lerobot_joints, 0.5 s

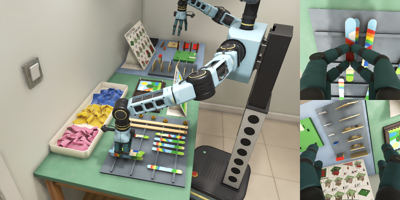R joints 90 48 -65 91 -90 115 133, 495 -252 321, 0 0 -100, 0 100 0, 112, tips 19 -66 131, 19 66 131, -19 66 131, -19 -66 131. L joints 77 88 -100 64 -80 68 -97, 352 662 61, 1 1 -100, 33 -94 0, 1, tips 19 9 130, 19 -8 129, -19 -9 129, -19 9 130. Torso joints 713. Base. Camera -69 1231 798, 39 -74 -56, -88 -48 2
{"right_j1.pos": 90.0, "right_j2.pos": 47.7, "right_j3.pos": -64.9, "right_j4.pos": 91.0, "right_j5.pos": -89.5, "right_j6.pos": 115.1, "right_j7.pos": 133.4, "right_grip.pos": 100, "right_thumb_x.pos": 18.6, "right_thumb_y.pos": -65.8, "right_thumb_z.pos": 131.2, "right_index_x.pos": 18.6, "right_index_y.pos": 65.7, "right_index_z.pos": 131.2, "right_middle_x.pos": -18.6, "right_middle_y.pos": 65.7, "right_middle_z.pos": 131.2, "right_ring_x.pos": -18.6, "right_ring_y.pos": -65.7, "right_ring_z.pos": 131.2, "left_j1.pos": 76.6, "left_j2.pos": 88.2, "left_j3.pos": -100.0, "left_j4.pos": 64.0, "left_j5.pos": -79.8, "left_j6.pos": 68.3, "left_j7.pos": -96.7, "left_grip.pos": 1, "left_thumb_x.pos": 18.5, "left_thumb_y.pos": 9.0, "left_thumb_z.pos": 129.6, "left_index_x.pos": 18.6, "left_index_y.pos": -8.4, "left_index_z.pos": 129.4, "left_middle_x.pos": -18.6, "left_middle_y.pos": -8.6, "left_middle_z.pos": 129.1, "left_ring_x.pos": -18.6, "left_ring_y.pos": 8.9, "left_ring_z.pos": 129.5, "t1.pos": 712.8, "forward.pos": 0.0, "left.pos": 0.0, "turn_left.pos": 0.0}

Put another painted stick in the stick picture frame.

{"right_j1.pos": 90.0, "right_j2.pos": 47.7, "right_j3.pos": -64.9, "right_j4.pos": 91.0, "right_j5.pos": -89.5, "right_j6.pos": 115.1, "right_j7.pos": 133.5, "right_grip.pos": 100, "right_thumb_x.pos": 18.6, "right_thumb_y.pos": -65.8, "right_thumb_z.pos": 131.2, "right_index_x.pos": 18.6, "right_index_y.pos": 65.7, "right_index_z.pos": 131.2, "right_middle_x.pos": -18.6, "right_middle_y.pos": 65.7, "right_middle_z.pos": 131.2, "right_ring_x.pos": -18.6, "right_ring_y.pos": -65.7, "right_ring_z.pos": 131.2, "left_j1.pos": 77.6, "left_j2.pos": 88.2, "left_j3.pos": -95.6, "left_j4.pos": 86.0, "left_j5.pos": -89.2, "left_j6.pos": 71.7, "left_j7.pos": -72.9, "left_grip.pos": 0, "left_thumb_x.pos": 18.5, "left_thumb_y.pos": -2.1, "left_thumb_z.pos": 123.6, "left_index_x.pos": 18.6, "left_index_y.pos": 9.5, "left_index_z.pos": 119.6, "left_middle_x.pos": -18.6, "left_middle_y.pos": 8.4, "left_middle_z.pos": 120.2, "left_ring_x.pos": -18.6, "left_ring_y.pos": -9.1, "left_ring_z.pos": 119.6, "t1.pos": 712.8, "forward.pos": 0.1, "left.pos": 0.0, "turn_left.pos": 0.0}
